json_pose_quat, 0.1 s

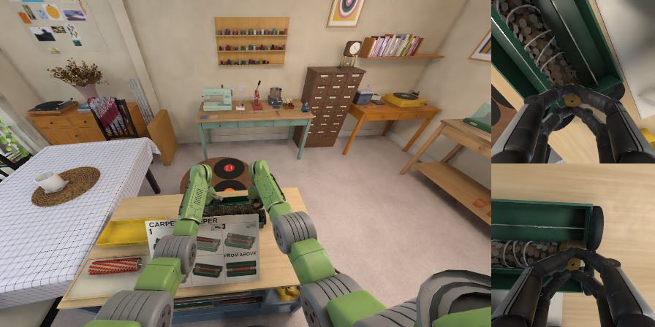R 629 -114 966, 0 0 -100, 8 -100 0, 0, tips 19 -2 145, 18 5 146, -18 2 145, -18 -7 148. L 627 131 966, 0 0 -100, -85 53 0, 0, tips 19 5 145, 18 -5 145, -18 -6 146, -18 4 146. Base. Camera 122 -8 1698, 75 -7 -65, -9 -100 0
{"right": {"position": [0.629, -0.114, 0.966], "rotation": [0.000, 0.999, 0.039, -0.002], "gripper": 0.000, "thumb": [0.019, -0.002, 0.145], "index": [0.018, 0.005, 0.146], "middle": [-0.018, 0.002, 0.145], "ring": [-0.018, -0.007, 0.148]}, "left": {"position": [0.627, 0.131, 0.966], "rotation": [0.000, 0.482, -0.876, 0.001], "gripper": 0.000, "thumb": [0.019, 0.005, 0.145], "index": [0.018, -0.005, 0.145], "middle": [-0.018, -0.006, 0.146], "ring": [-0.018, 0.004, 0.146]}, "base": [0.000, 0.000, 0.000]}

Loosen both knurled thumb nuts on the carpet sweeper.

{"right": {"position": [0.627, -0.114, 0.967], "rotation": [0.000, 0.956, 0.292, -0.002], "thumb": [0.018, 0.004, 0.141], "index": [0.018, -0.009, 0.138], "middle": [-0.018, -0.009, 0.139], "ring": [-0.018, 0.011, 0.138]}, "left": {"position": [0.627, 0.131, 0.968], "rotation": [0.000, 0.686, -0.727, 0.001], "thumb": [0.019, -0.003, 0.141], "index": [0.018, 0.006, 0.139], "middle": [-0.018, 0.009, 0.138], "ring": [-0.018, -0.010, 0.138]}}
